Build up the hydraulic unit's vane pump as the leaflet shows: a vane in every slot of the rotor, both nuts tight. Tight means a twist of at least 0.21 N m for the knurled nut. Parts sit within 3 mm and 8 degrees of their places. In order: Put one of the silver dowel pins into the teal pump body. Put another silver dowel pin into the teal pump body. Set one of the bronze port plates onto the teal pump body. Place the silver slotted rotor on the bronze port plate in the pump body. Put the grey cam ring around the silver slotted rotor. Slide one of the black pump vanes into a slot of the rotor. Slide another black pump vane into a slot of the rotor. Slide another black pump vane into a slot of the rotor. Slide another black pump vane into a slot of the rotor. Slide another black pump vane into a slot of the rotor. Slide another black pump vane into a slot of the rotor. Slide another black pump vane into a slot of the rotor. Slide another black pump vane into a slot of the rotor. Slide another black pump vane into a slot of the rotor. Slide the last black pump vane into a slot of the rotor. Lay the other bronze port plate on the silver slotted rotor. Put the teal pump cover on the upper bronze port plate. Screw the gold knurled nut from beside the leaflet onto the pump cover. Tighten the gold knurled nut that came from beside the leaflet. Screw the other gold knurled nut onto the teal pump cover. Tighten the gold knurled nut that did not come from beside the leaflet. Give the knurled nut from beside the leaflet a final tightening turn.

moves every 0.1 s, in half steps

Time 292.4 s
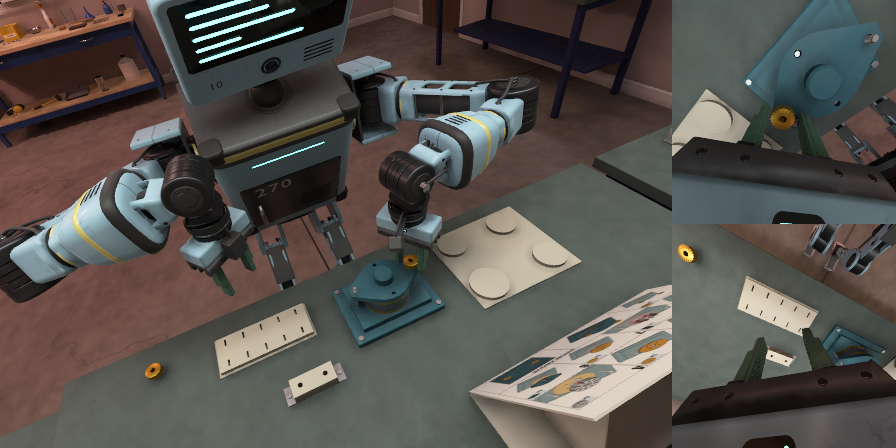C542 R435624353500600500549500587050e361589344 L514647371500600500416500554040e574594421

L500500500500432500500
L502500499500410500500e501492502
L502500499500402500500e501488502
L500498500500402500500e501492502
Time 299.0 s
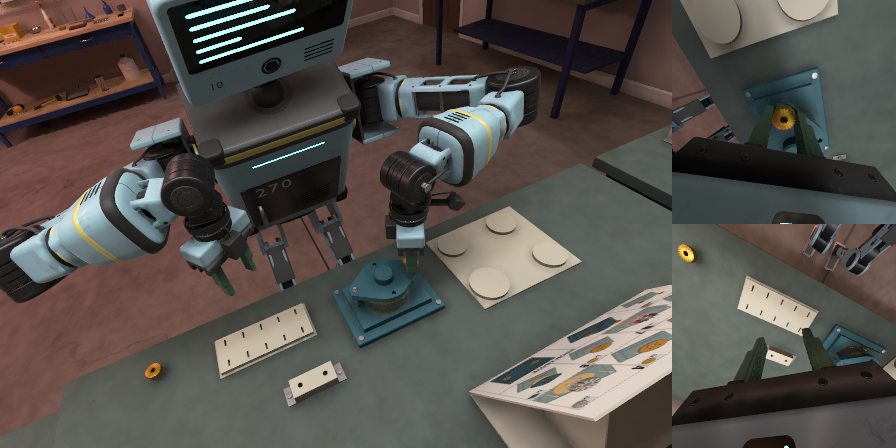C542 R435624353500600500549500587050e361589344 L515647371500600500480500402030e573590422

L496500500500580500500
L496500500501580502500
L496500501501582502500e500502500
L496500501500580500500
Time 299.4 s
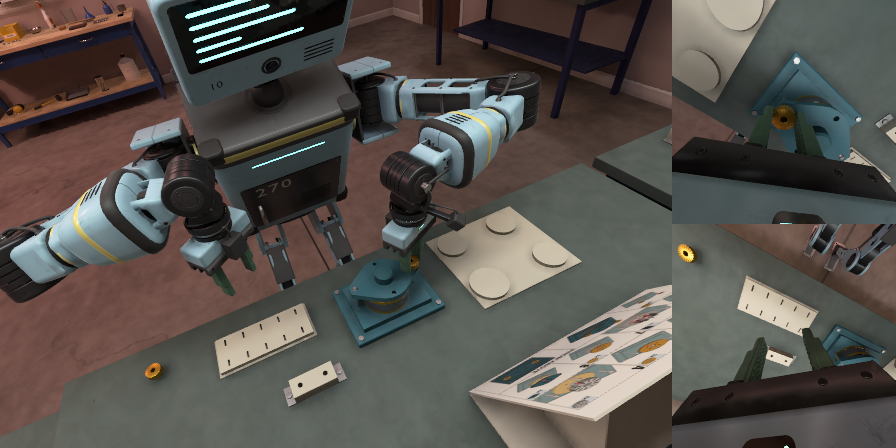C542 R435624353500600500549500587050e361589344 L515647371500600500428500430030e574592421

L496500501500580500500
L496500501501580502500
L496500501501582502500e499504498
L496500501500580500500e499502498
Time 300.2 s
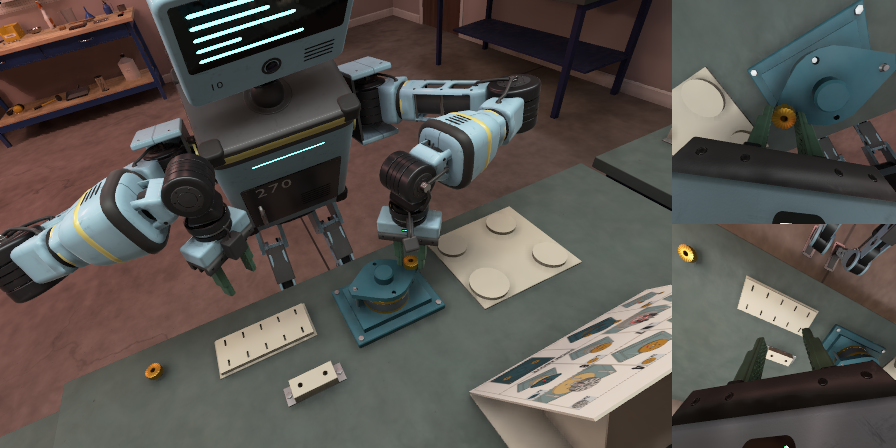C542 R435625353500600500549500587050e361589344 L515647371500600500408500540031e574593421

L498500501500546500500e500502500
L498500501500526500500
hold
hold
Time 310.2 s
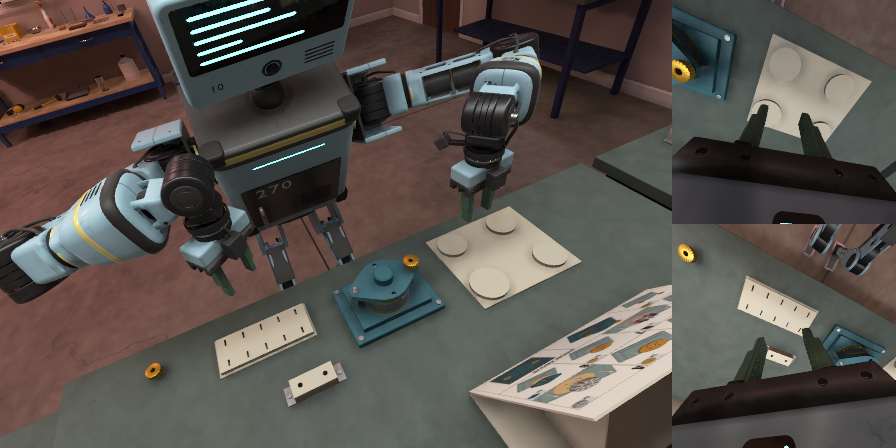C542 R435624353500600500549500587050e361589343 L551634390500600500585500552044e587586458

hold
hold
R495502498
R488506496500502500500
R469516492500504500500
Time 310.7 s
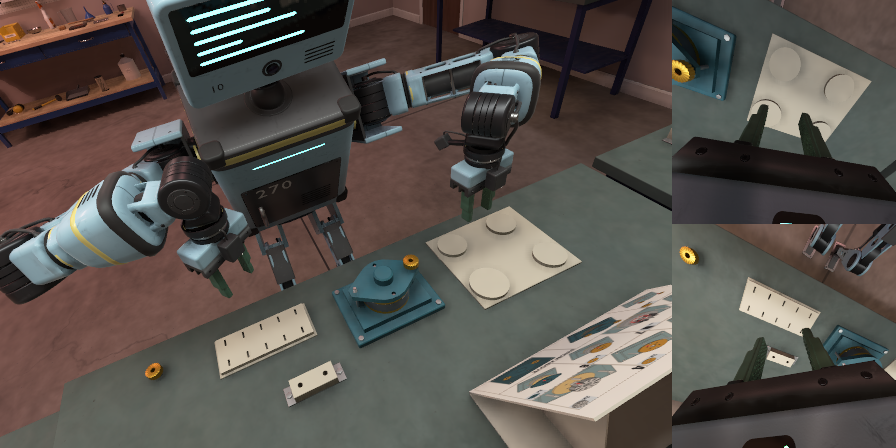C542 R433625352500600500550500586050e360590344 L551634390500600500586500552044e587587458

R452524486500504500500
R437532479500506500500
R426538474500508500500e423522539
R419542473500510500500e418522548
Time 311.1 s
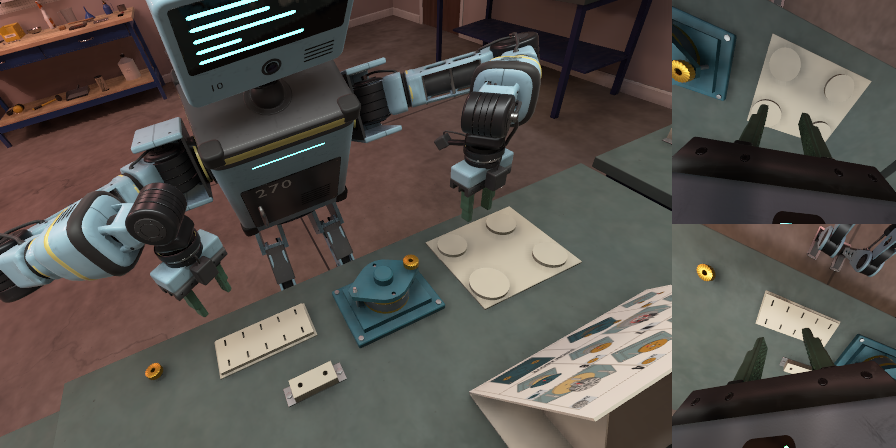C542 R421632348500600500554500584050e346595350 L551634390500600500586500552044e587586458

R417542473500510500500e422522555
R420542474500508500500 Le500500500
R419542473498508501500e433514559 L499498498500500500500
R418548475501510502500e440512561 L501506502
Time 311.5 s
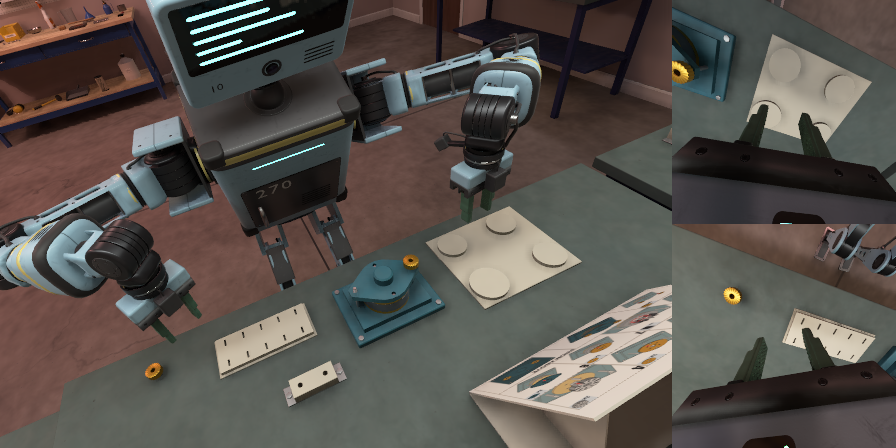C542 R403642343500600501559499580050e330600362 L551635390500600500586500552044e587587458

R420538474498510501500
R426540479500508500500
R433540480500506500500
R444536482500506500500
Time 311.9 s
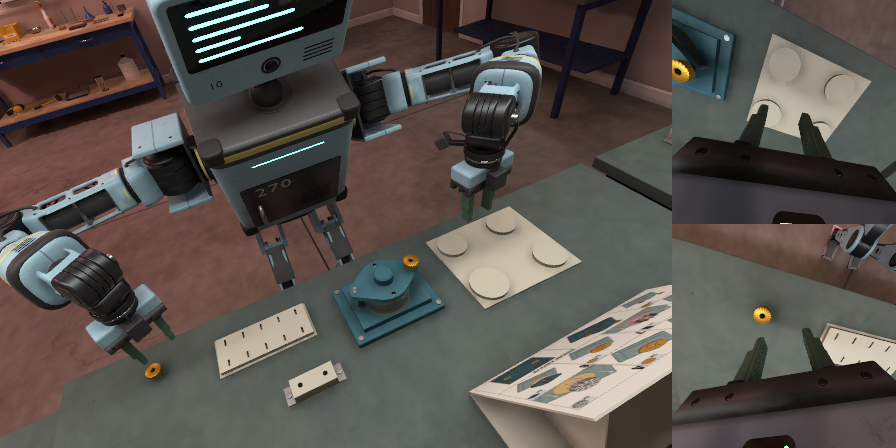C542 R386651337500600500565499576050e320601375 L551635390500600500586500552044e587586458

R458534484500506500500
R467532487
R473530491499504503500
R478526491
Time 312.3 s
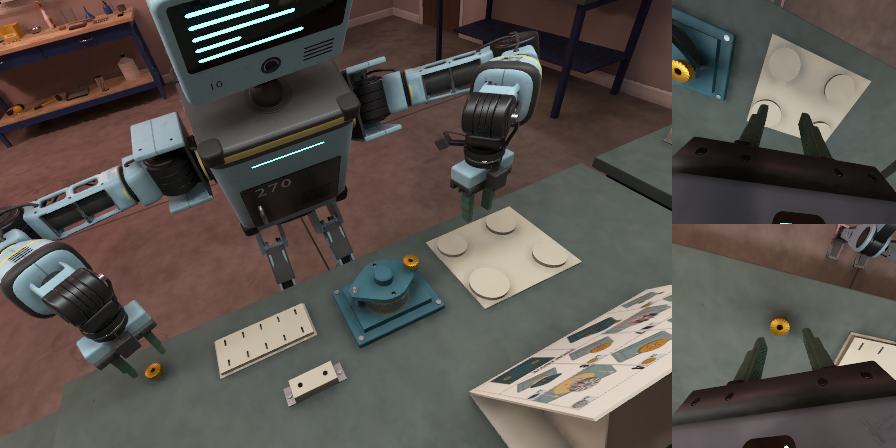C542 R379658335500600500567500574050e316602380 L552635390500600500586500552044e587586458

R481520494500502500500
R488512496
R495508498
hold
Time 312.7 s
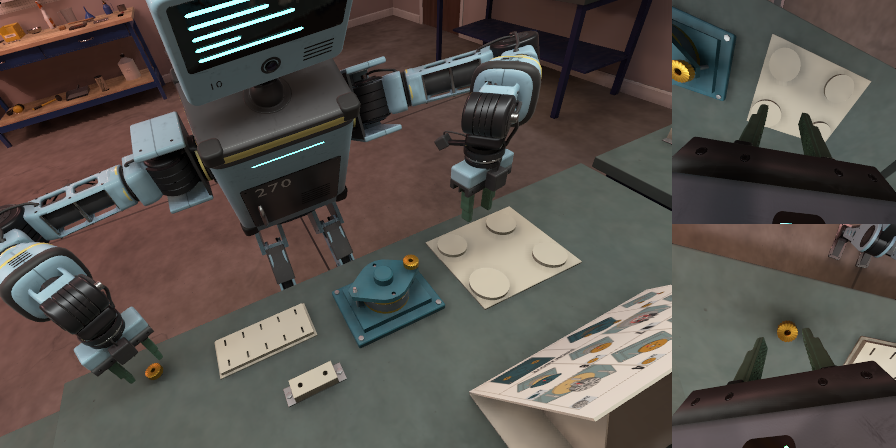C542 R376661334500600500567500574050e316602381 L551635390500600500586500552044e587586458

hold
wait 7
R501502502
R503506503
R503508503
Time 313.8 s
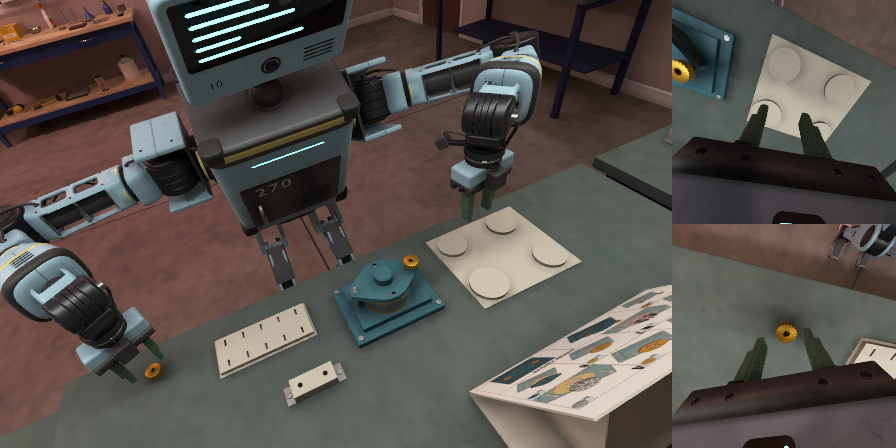C542 R377661334500600500568500574050e316602381 L551635390500600500586500552044e587586458

R503508503
R501510504500500500503
R501512504
R501516502500500500492
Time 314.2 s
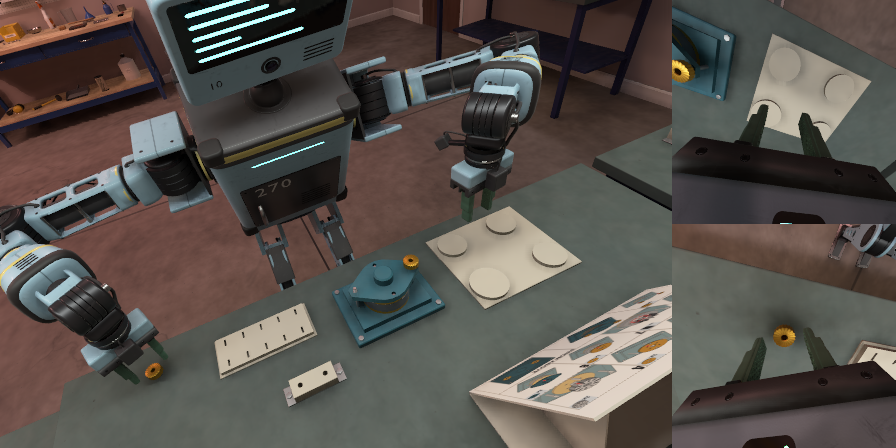C542 R377664335500600500568500574052e316602381 L551635390500600500586500552044e587586458

R500518500
R500520500
R500516500
R500508500
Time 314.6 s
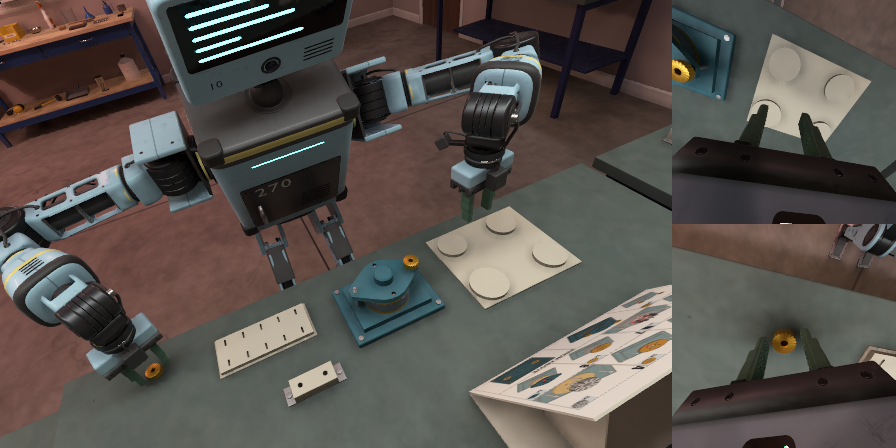C542 R377668335500600500568500574045e316603381 L551635390500600500586500552044e587586458

hold
R500502500500500500503
hold
R500500500500500500496
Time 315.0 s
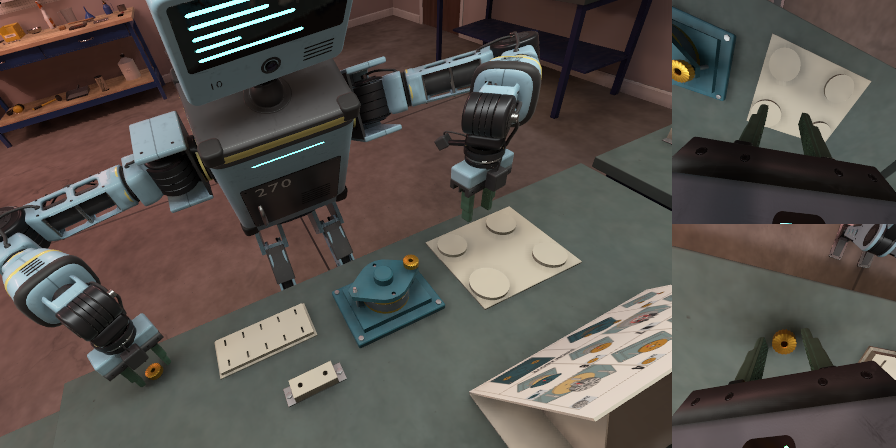C542 R377668335500600500568500574048e316603381 L552635390500600500586500552044e587586458

hold
hold
hold
R500500500500500500460
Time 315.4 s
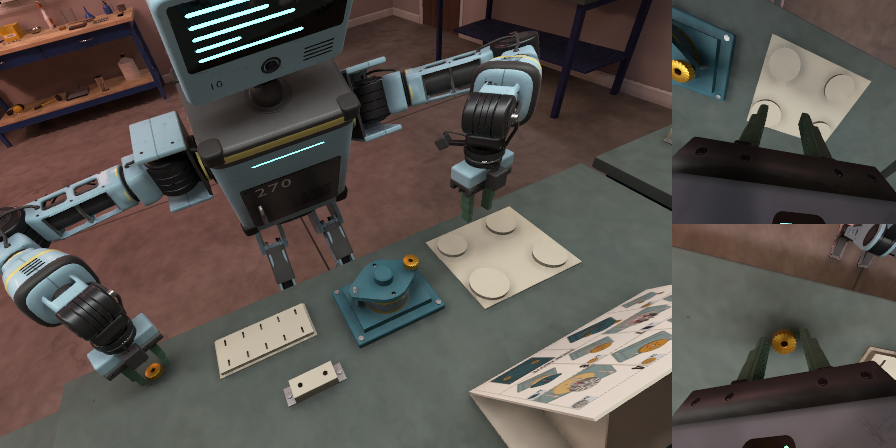C542 R377668335500600500568500574044e316603381 L552635390500600500586500552044e587586458

R500500500500500500460
R500500500500500500468
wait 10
R500498500
R500494500
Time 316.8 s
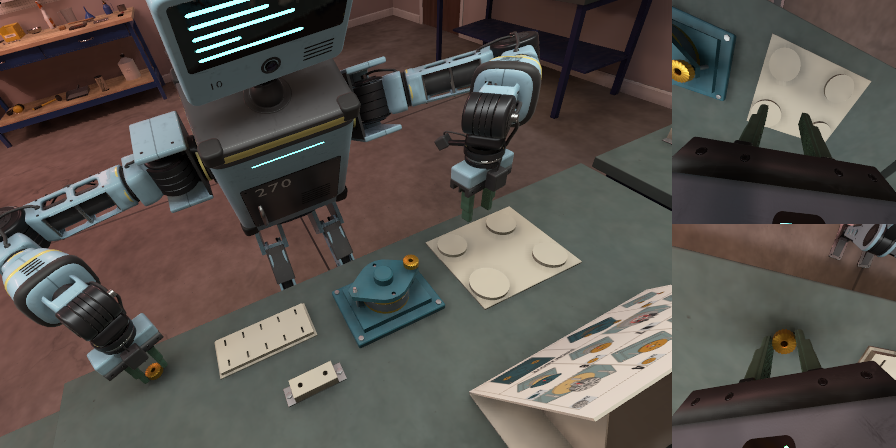C542 R377668335500600500568500574031e316603381 L552635390500600500586500552044e587586458

R503482501
R507472502
R518462504500498500500
R533454507500496500500
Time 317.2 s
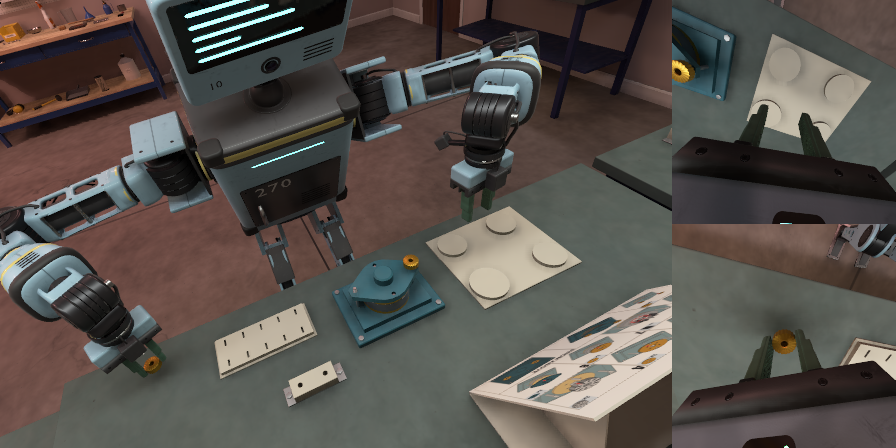C542 R380661336500600500567500574031e316603380 L551635390500600500586500552044e587586458

R547452512500494500500
R562450517500492500500
R571454518500490500500
R576458521500490500500e543492443
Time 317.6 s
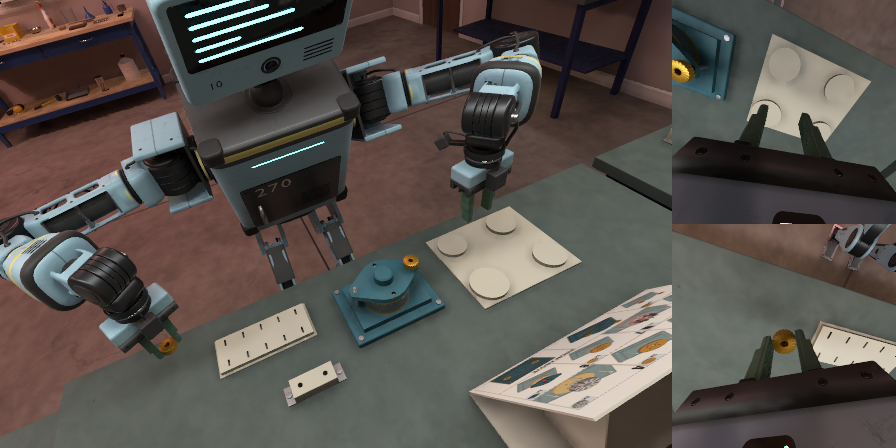C542 R394650339500600500562500579031e322603371 L551635390500600500586500552044e587586458

R582468520500486500500e552488438
R586476519500484500500
R591484521502482499500
R596486522502480499500
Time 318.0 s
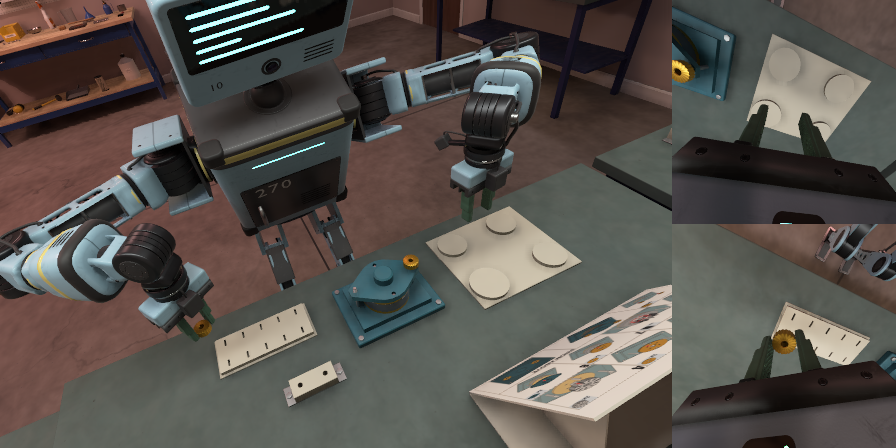C542 R413646344500600500552500586031e335601357 L551634390500600500586500552044e587586458

R598490521500478500500
R598490521499478498500e591490447
R598490521499478498500e593488452
R597490519500480500500e600490458
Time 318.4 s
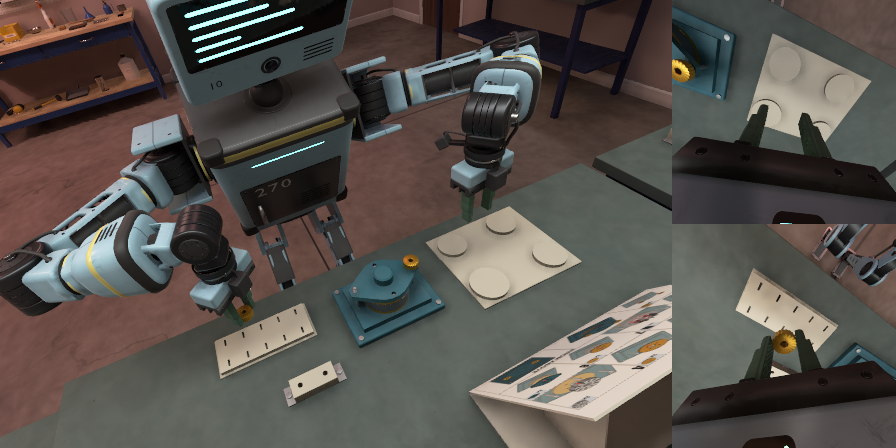C542 R434644348500600500537500593031e355599345 L551635390500600500586500552044e587586458

R597492519500478500500e602494464
R597488519499478498500
R596490522500480500500
R598486521499480498500
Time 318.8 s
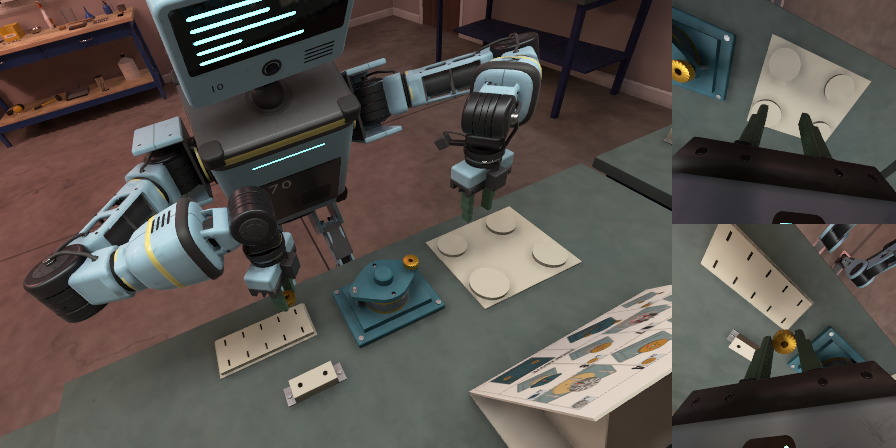C542 R455641353499600500522500598031e378598339 L551634390500600500586500552044e587586458

R596490522499478498500
R593492521499478498500
R589494520500482500500e588488508
R580496519500486500500
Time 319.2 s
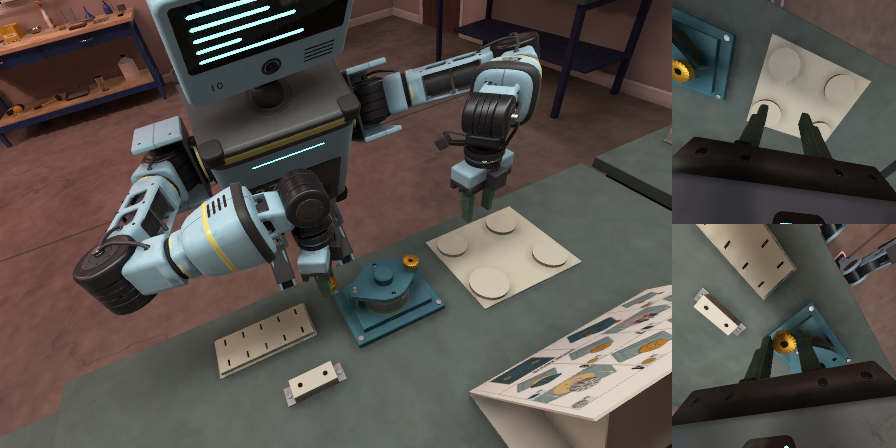C542 R475639357499600500507500600031e399596339 L552634390500600500586500552044e587586458

R561502516499490498500
R545510511499494498500
R527512505
R516514503
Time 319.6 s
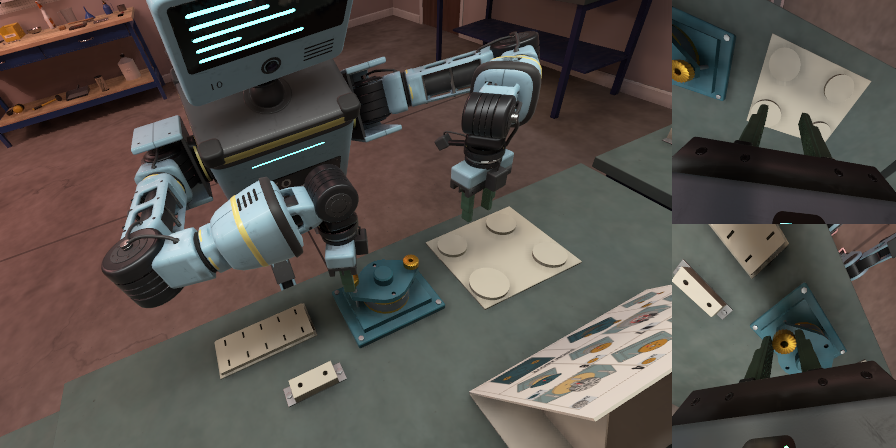C542 R484642359500600500503500600031e410596341 L552635390500600500586500552044e587586458

R507514502
R503512501
R500508500
hold
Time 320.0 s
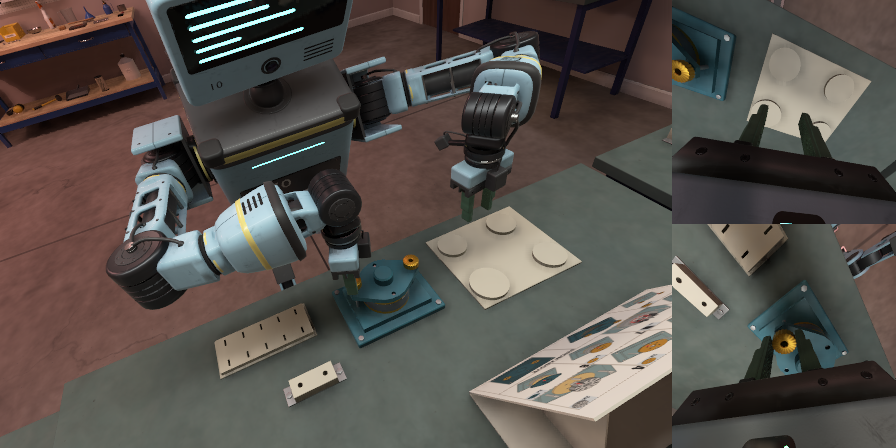C542 R485644359500600500503500600031e410598341 L551635390500600500586500552044e587586458

hold
R500500500
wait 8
R498500501
R498502501
hold
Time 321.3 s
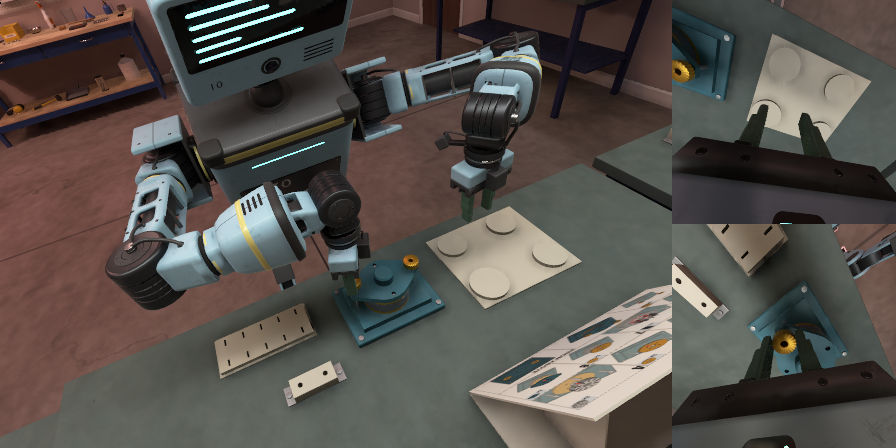C542 R484644359500600500503500600031e410598341 L552635390500600500586500552044e587586458

R500502500
R502504499
R500504500
R500504500
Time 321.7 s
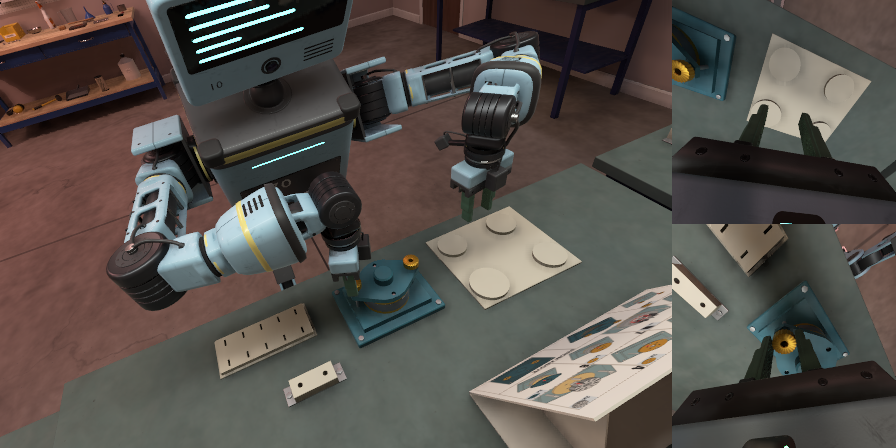C542 R485645359500600500503500600031e410599341 L552635390500600500586500552044e587586458

R500504500
R500504500
hold
R500502500
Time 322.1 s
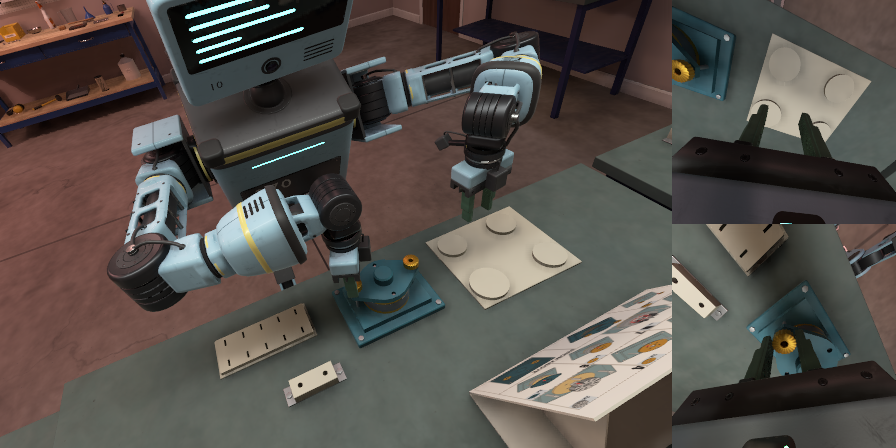C542 R485646359500600500503500600031e410599341 L552635390500600500586500552044e587586458

R500502500
R500504500
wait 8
R500504500500516500500
R499504503500534500500
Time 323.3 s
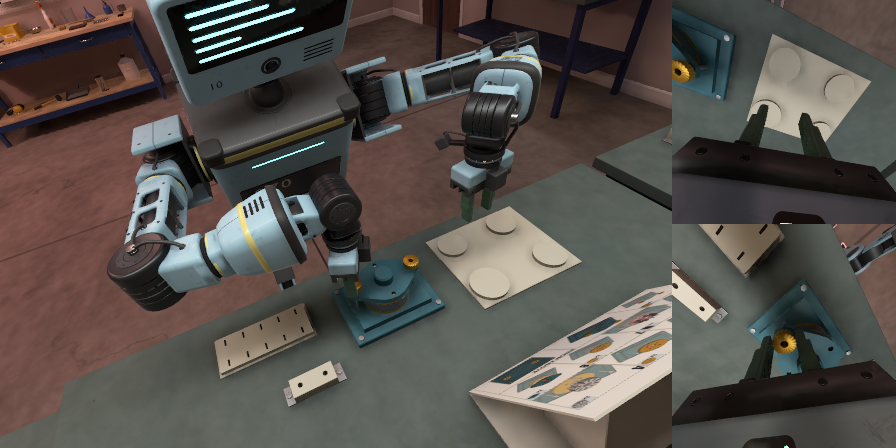C542 R485646359500600500511500599031e410599341 L551635390500600500586500552044e587586458

R499504503500556500500
R501504502502572499500
R501504502502578499500
R501504502500580500500
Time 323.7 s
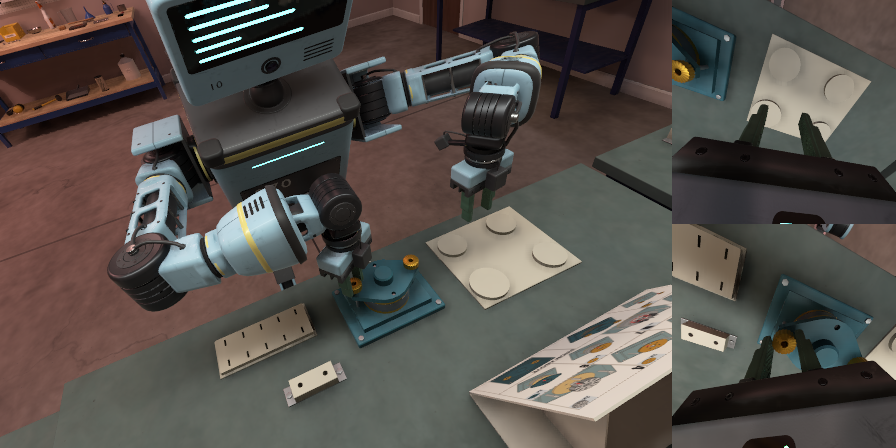C542 R485646360500600500553500585031e410599341 L551635390500600500586500552044e587586458

R501504502500582500500e500494500
R501504502502580499500e500494500
R501504502502580499500
R501504502500580500500
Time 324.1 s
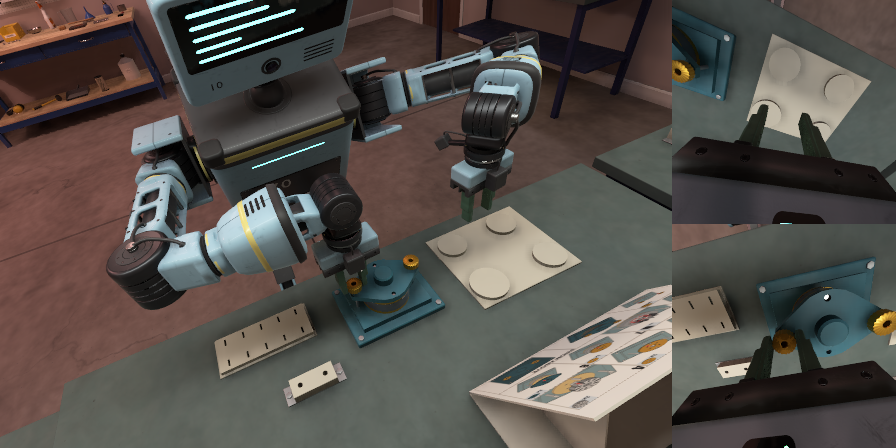C542 R485646360500600500594500533031e410598341 L551635390500600500586500552044e587586458

R501504502500580500500
R501504502502580499500
R501504502502580499500
R500504500500580500500
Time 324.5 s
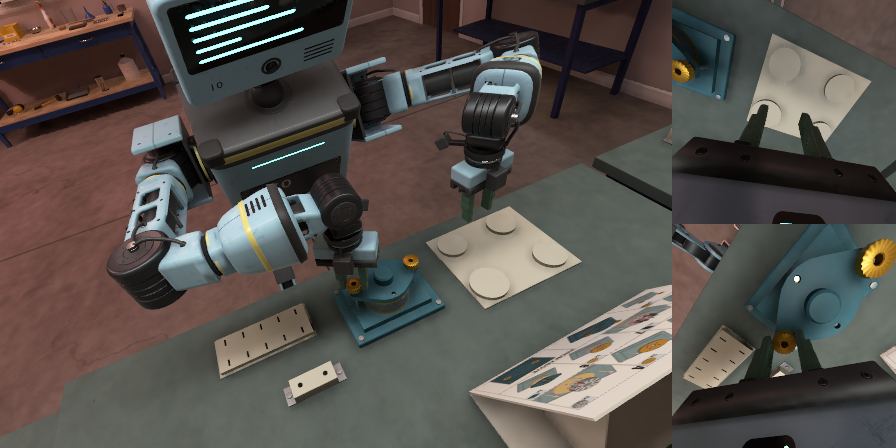C542 R485646360500600500597500475031e411598341 L552635390500600500586500552044e587586458

R502504499500580500500
R502504499500582500500
R500504500500580500500e500492500
R500504500500580500500
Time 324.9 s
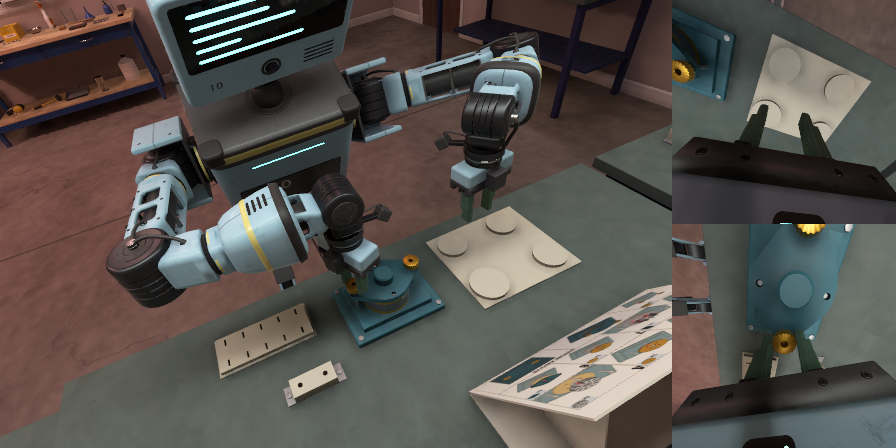C542 R486646360500600500571500430031e411597341 L551635390500600500586500552044e587586458

R500504500500580500500
R500504500500580500500
R500504500500580500500
R500504500500580500500
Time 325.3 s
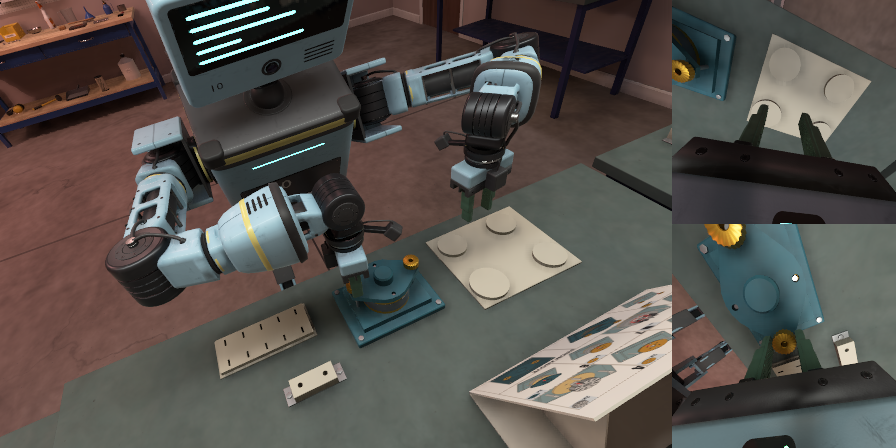C542 R486646359500600500520500402031e411596341 L551635390500600500586500552044e587586458

R500504500500580500500
R500504500500582500500
R500504500500582500500
R500504500500580500500
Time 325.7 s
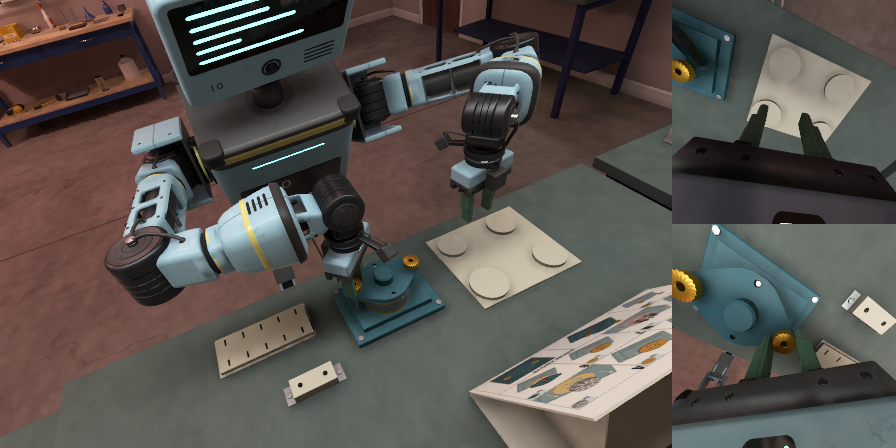C542 R486646359500600500455500411031e411596341 L551635390500600500586500552044e587586458

R500504500500580500500e498492501
R500504500500582500500
R500504500500580500500
R498504501500580500500
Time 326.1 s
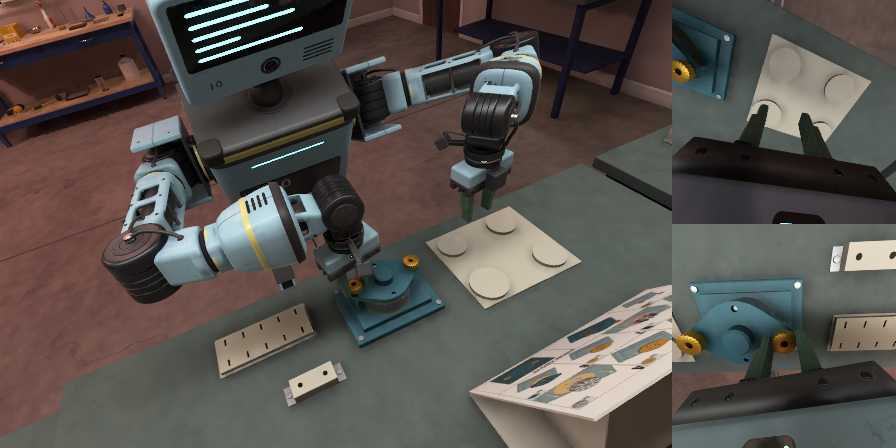C542 R485646359500600500412500452031e411594341 L551635390500600500586500552044e587586458

R498504501500580500500
R498504501500580500500
R498504501500580500500
R498504501500580500500
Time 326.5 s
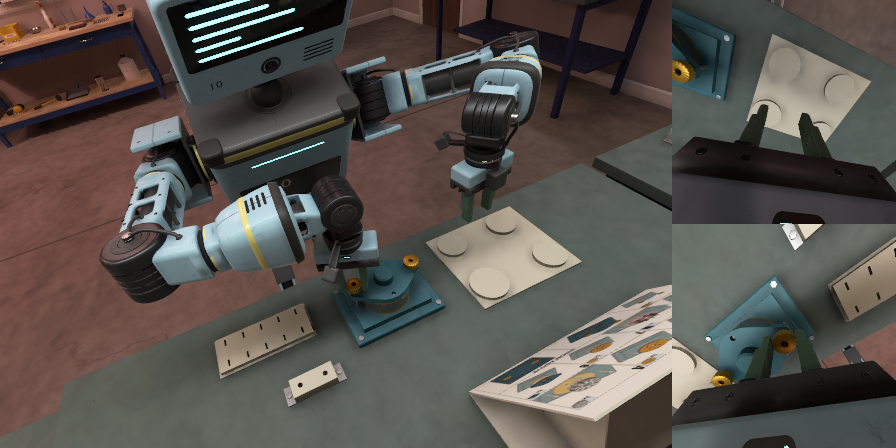C542 R485646359500600500400500509031e410594341 L551635390500600500586500552044e587586458

R498504501500580500500
R498504501500580500500e498490501
R498504501500578500500
R498504501500576500500
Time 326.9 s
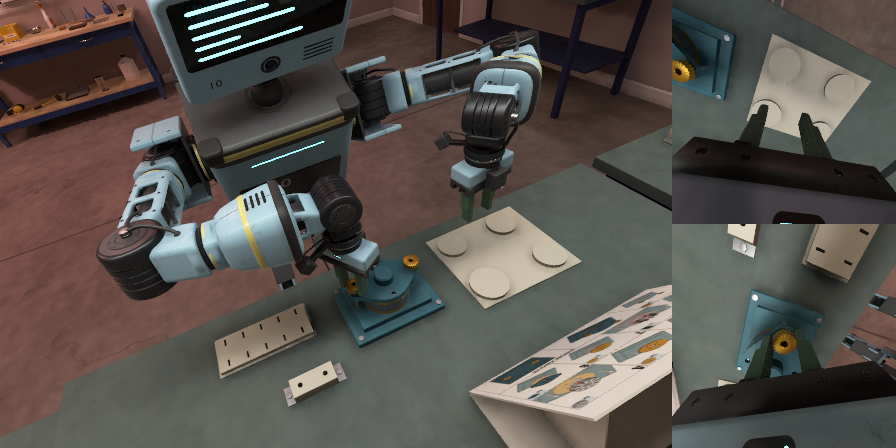C542 R485646359500600500423500563031e410592341 L551634390500600500586500552044e587586458

R500504500500562500500
R500504500500546500500
R500504500500526500500
hold
